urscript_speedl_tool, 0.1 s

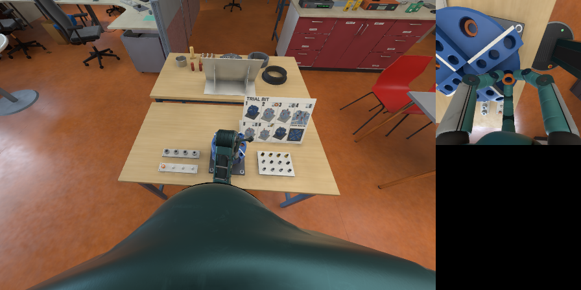R 56 652 350, 0 100 0, -40 0 -92, 20, tips 0 -18 152, 16 9 152, -15 9 152. Camera 846, 0 85 53, 100 0 0

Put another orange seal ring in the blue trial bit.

speedl(in_tool([0.000, 0.000, 0.000, 0.00, 0.00, 0.00]), a=5)
rq_move(247)
set_thumb([0.000, 0.000, 0.000])
set_index([0.000, 0.000, 0.000])
set_middle([0.000, 0.000, 0.000])
